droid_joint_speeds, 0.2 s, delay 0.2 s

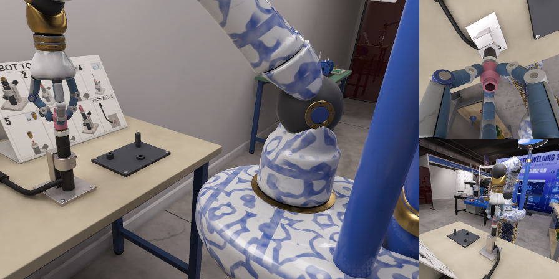R joints -30 39 -31 79 21 67 147, 588 100 205, 0 0 -100, -87 -50 0, 24, tips 0 -18 146, 18 10 146, -19 11 146. Torso joints 531. Camera -16 543 450, 40 -83 -38, -88 -46 7

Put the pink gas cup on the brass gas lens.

[0.21, -0.06, 0.35, -0.02, -0.24, -0.04, -1.42, 0.79, 0.000, -0.012, 0.002, 0.008, 0.003, 0.001, -0.010, 0.005, 0.001, 0.000]
